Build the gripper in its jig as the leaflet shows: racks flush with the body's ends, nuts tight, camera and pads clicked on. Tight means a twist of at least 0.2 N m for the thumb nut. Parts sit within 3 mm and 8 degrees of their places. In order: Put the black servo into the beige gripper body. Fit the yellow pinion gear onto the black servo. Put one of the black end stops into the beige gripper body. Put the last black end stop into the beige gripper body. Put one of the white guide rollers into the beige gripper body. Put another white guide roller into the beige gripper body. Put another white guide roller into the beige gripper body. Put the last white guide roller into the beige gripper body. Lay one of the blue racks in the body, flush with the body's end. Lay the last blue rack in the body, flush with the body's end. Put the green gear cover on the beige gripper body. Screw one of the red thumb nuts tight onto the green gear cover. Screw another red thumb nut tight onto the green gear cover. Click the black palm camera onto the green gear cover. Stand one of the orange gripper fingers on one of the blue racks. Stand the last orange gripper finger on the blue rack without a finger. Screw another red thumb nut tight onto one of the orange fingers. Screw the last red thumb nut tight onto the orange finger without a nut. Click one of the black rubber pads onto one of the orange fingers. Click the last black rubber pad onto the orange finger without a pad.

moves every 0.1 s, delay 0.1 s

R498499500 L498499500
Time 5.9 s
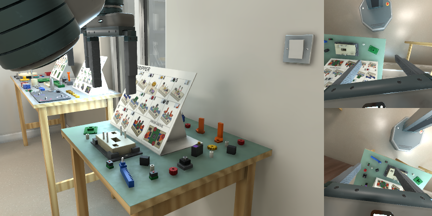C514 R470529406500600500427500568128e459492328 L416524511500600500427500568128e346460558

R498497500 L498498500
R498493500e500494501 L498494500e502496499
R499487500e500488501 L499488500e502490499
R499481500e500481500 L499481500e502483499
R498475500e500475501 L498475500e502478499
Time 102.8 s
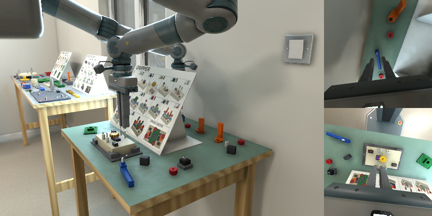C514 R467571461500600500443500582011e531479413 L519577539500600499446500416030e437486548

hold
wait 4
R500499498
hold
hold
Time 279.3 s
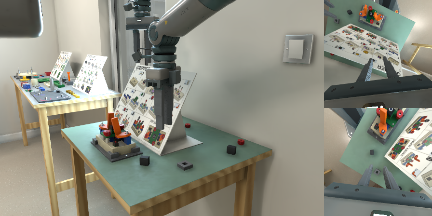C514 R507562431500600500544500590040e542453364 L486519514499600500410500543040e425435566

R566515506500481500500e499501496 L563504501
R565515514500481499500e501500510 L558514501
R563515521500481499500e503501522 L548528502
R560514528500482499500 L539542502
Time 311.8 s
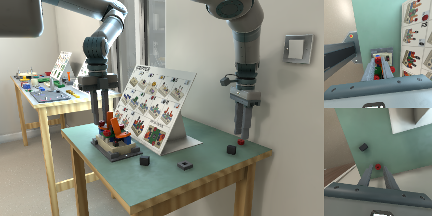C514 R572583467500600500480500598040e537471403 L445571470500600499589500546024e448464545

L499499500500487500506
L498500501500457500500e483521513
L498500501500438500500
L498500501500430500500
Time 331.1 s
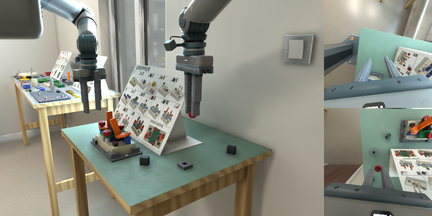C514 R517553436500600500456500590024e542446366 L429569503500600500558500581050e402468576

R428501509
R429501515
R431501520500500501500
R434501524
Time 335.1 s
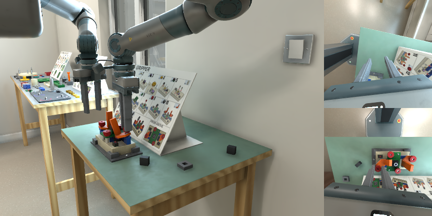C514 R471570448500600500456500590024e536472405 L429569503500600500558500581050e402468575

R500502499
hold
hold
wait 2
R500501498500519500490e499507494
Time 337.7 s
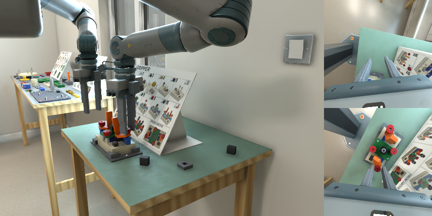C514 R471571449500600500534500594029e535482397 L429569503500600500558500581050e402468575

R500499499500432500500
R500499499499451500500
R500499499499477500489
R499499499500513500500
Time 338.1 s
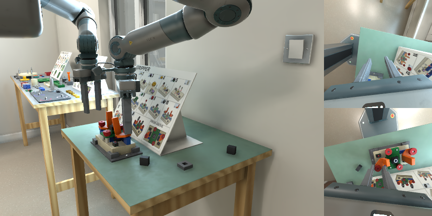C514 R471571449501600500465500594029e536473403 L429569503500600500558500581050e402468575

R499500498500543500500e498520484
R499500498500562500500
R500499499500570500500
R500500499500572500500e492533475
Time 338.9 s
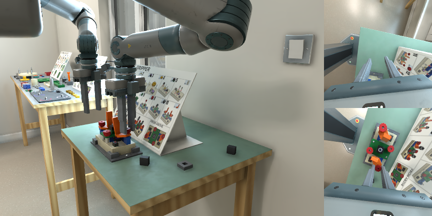C514 R471571448500600500580501560024e531493390 L429569503500600500558500581050e402468575

R500499499500523499510
R499500499500487500506
R500499500501457500500
R499499500500438500500e512470518
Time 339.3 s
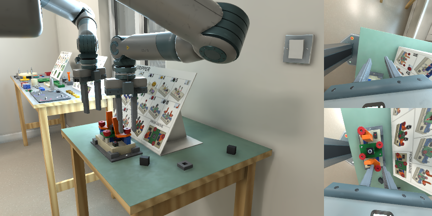C514 R471571448500600499591500542030e531493390 L429569503500600500558500581050e402468575

R499499499500430500500
R499499499500429500500
R499499499500428500500e510464523
R499499499500428500500
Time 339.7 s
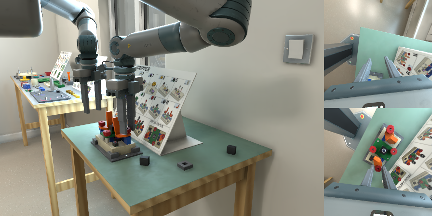C514 R471571449500600500534500594030e534482397 L429569503500600500558500581050e402468575

R500499499499432500500
R500499499499451500500
R500499499499477500488
R499499499500513501500e500504495
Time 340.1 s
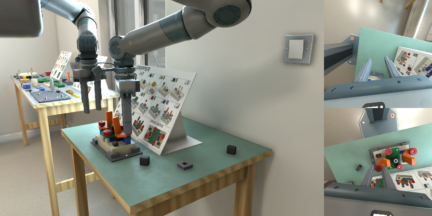C514 R471571449501600500465500594028e536474403 L429569503500600500558500581050e402468575

R499500498500543501500
R500500498500562500500
R500500498500570500500
R500500499500572500500e492532476
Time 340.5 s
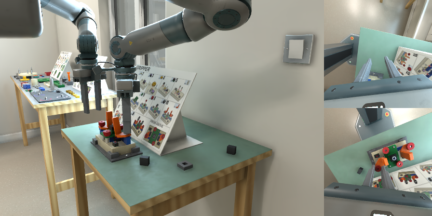C514 R471571448500600499510501600024e535482397 L429569503500600500558500581050e402468575

R499499499501572499500
R499499499501572499500
R499500499500568499500
R500500499500549500500
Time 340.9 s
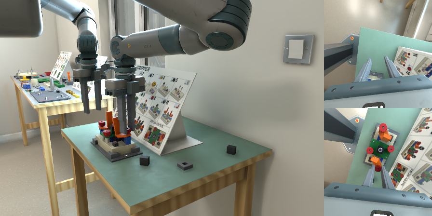C514 R471571448500600499580500560024e531493390 L429569503500600500558500581050e402468575

R500500499500523500510
R500499499501487500506e503491505
R499499500501457499500
R499499500500438500500
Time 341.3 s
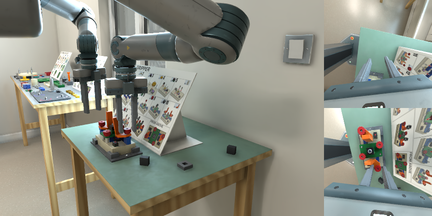C514 R471571448500600500591501543030e531493389 L429569502500600500558500581050e402468575

R499499500500430500500e512466522
R500499499500429500500
R500499499500428500500
R499499498500428500500e507464525
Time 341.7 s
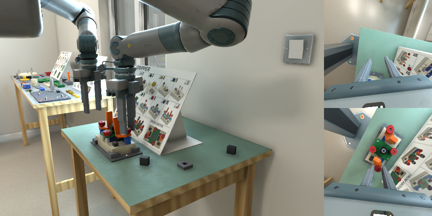C514 R471571449500600500534500594030e534482397 L429569503500600500558500581050e402468575

R499499499499432500500
R499499499499452500500
R500499499499478500489
R500499499500513500500
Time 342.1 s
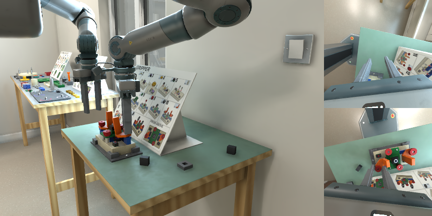C514 R471571449501600500466500594027e536474404 L429569503500600500558500581050e402468575

R500499498500542500500
R500499498500562500500e496529476
R500499499500570500500
R500500499501572500500
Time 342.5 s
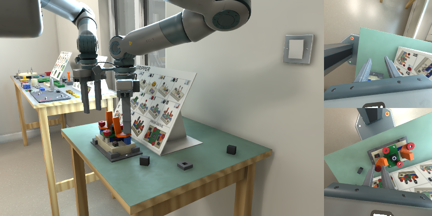C514 R471571448500600499510501599024e535482397 L429569503500600500558500581050e402467575

R499500499501572499500e492532476
R499500499501572499500
R499499499500568499500
R499499499500549500500
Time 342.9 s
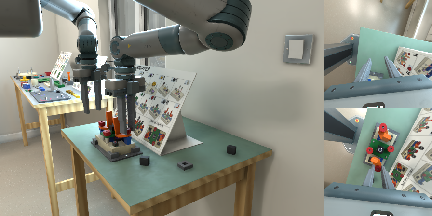C514 R471571448500600499580500560024e531493390 L429569503500600500558500581050e402468575

hold
hold
hold
hold
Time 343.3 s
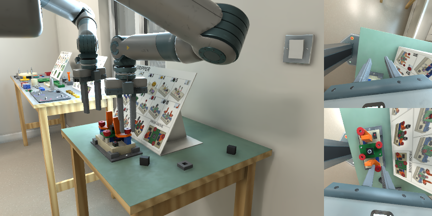C514 R471571448500600499595501531024e530496388 L429569503500600500558500581050e402468575

hold
R499499499500477500510
R499499499500454500506e510477514
R500499499500436500500
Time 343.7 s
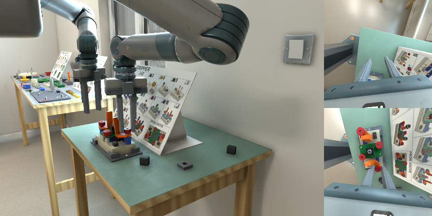C514 R471571448500600499591501542034e531493390 L429569503500600500558500581050e402468575

R500500499500430500500
R500499499500429500500e511465522
R499499499500429500500
R499499499500429501500
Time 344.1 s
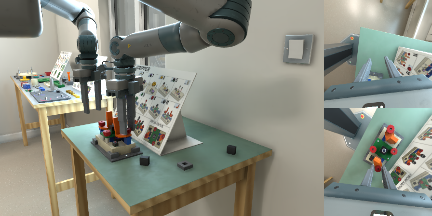C514 R471571448501600500534500594030e534482397 L429569503500600500558500581050e402468575

R499499499500432501500e505465524
R500499499500451500500
R500499499500477500488
R500499499500513500500
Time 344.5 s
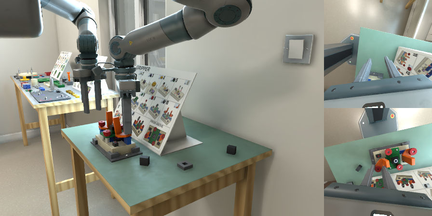C514 R471571448500600500465500594026e536473403 L429569503500600500558500581050e402468575

R499499499500543500500
R499500499500562500500e496529478
R500500499500569500500
R500500499500571500500
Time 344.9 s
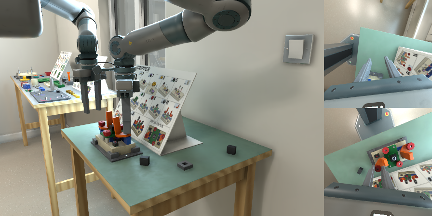C514 R471571448500600500510500599024e535482397 L429569503500600500558500581050e402468575

R500499499500572500500
R500499499500572499500e490532478
R500499499500568499500
R499500499500549499500
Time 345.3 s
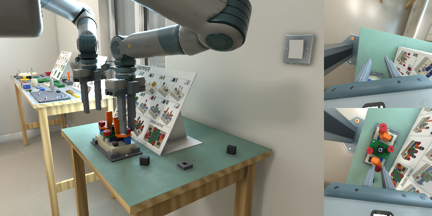C514 R471571448500600499580501560024e531493390 L429569503500600500558500581050e402468575

R499500499501523500510
R499500499501487500506
R500499499501457500500
R500499499500438500500e512469520
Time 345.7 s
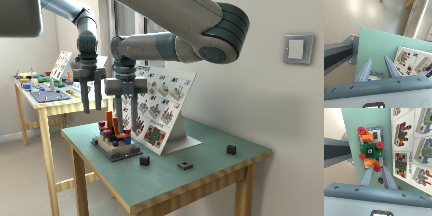C514 R471571448500600500590501543030e531493389 L429569503500600500558500581050e402468575

R499499499500431500500
R499499499500429500500
R499499499500428500500e509464524
R499499499500428500500
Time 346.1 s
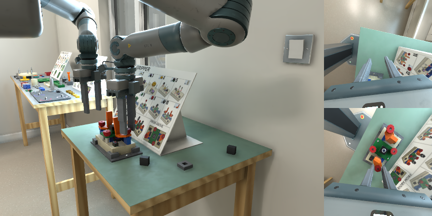C514 R471571448500600500534500594030e534482397 L429569503500600500558500581050e402468575

R500499499500432500500
R500499499499451500500
R500499499499477500488
R499499499500514500500
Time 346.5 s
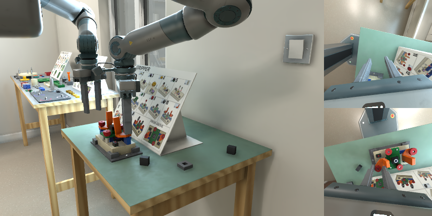C514 R471571448500600500465500594030e536474403 L429569503500600500558500581050e402468575

R499499499500543500500e498519485
R499499498500562500500
R500499499500569500500
R500500499500572500500e492533476
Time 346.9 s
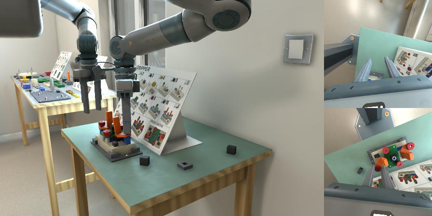C514 R471571448500600499510501599024e535482397 L429569503500600500558500581050e402468575

R500500499501572499500
R500500499501572499500
R499499499501568499500
R499499499500549500500e492520486
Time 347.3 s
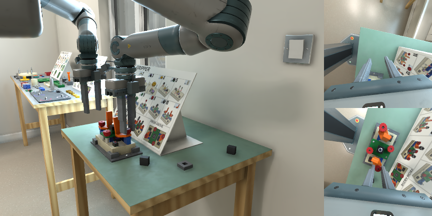C514 R471571448500600500580500560024e531493390 L429569503500600500558500581050e402468575

R499499499500523500510
R500499499500487500506
R500500499500457500500
R500499500500438500500e511470519
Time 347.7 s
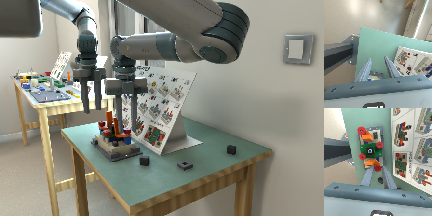C514 R471571448500600499591501543030e531493389 L429569503500600500558500581050e402468575

R499499499500430500500
R499499499500429500500
R499499499500428500500e509465524
R499499499500428500500
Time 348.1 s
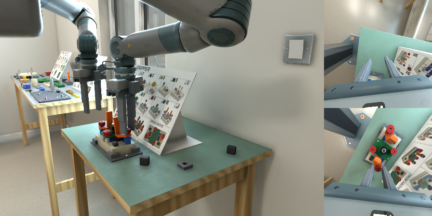C514 R471571448500600500534500594030e534483397 L429569503500600500558500581050e402468575

R500499499500432500500
R499499499500452500500
R500499499500478500488
R499499499500513501500e500503496
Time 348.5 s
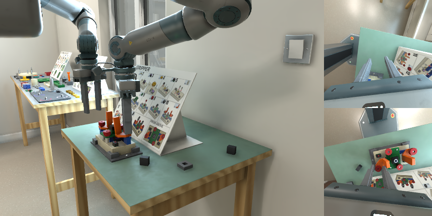C514 R471571448501600500466500594026e536474403 L429569503500600500558500581050e402468575

R499499499500542501500
R499499499500562500500
R500500499500570500500e494531477
R500500498500572500500
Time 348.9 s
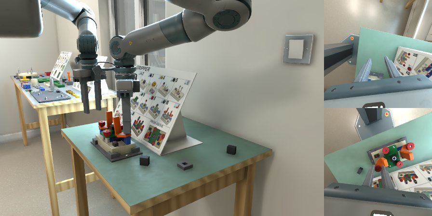C514 R471571449500600500510500599024e535482397 L429569503500600500558500581050e402468575

R500499499500572500500
R500499499500572499500
R500499499500568499500
R500500499501548499500
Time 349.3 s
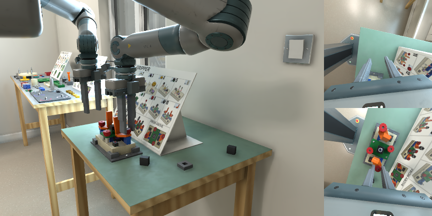C514 R471571448500600499580501560024e531493390 L429569503500600500558500581050e402468575

R499500499501523499510
R499499499501487500506e504491504
R499499499500457500500
R500499500500438500500
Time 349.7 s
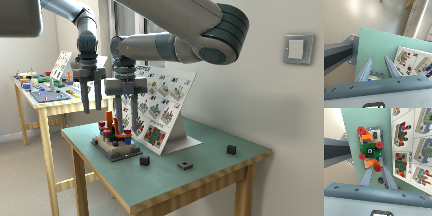C514 R471571448500600500591500542030e531493389 L429569502500600500558500581050e402468575

R499499499500430500500
R499499499500429500500e510465523
R499499499500428500500
R499499499499428500500
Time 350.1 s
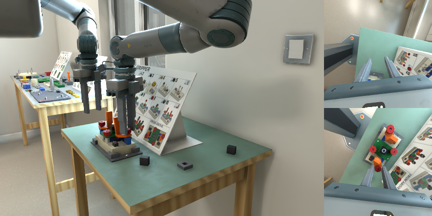C514 R471571448500600500534500594030e534482397 L429569503500600500558500581050e402468575

R500499499499432500500
R500499499499452500500
R500499499500478500488e502487508
R499499499500513501500
